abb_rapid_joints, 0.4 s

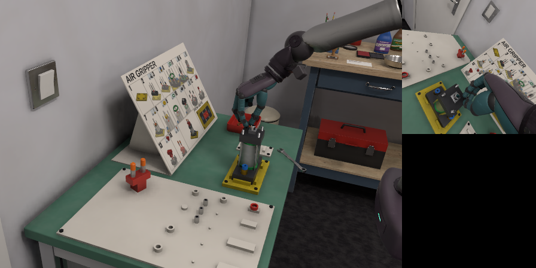R joints 66 19 55 108 15 33 -53, 512 -63 150, 0 0 -100, 90 44 0, 2, tips 15 38 124, 24 55 125, 6 55 125, -10 40 60, -21 39 54. Torso joints 634. Base. Camera 344 881 588, 27 -85 -46, -94 -33 6
MoveAbsJ [66.0,19.4,55.1,108.1,15.2,32.8,-53.5], vmax, fine, tool0;
g_MoveTo 1.7;
Set_thumb [14.9,38.4,124.2];
Set_index [23.6,55.4,125.1];
Set_middle [6.2,54.6,124.7];
Set_ring [-10.0,40.1,60.0];
Set_little [-21.2,39.4,54.4];
Set_torso [633.8];
Set_base [0.0,0.0,0.0];

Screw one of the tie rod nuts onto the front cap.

MoveAbsJ [48.5,9.8,38.6,113.8,4.3,22.3,-16.4], vmax, fine, tool0;
g_MoveTo 0.0;
Set_thumb [15.9,49.4,120.3];
Set_index [22.6,51.0,123.3];
Set_middle [6.3,49.7,122.8];
Set_ring [-10.0,41.1,57.3];
Set_little [-21.4,40.8,51.4];
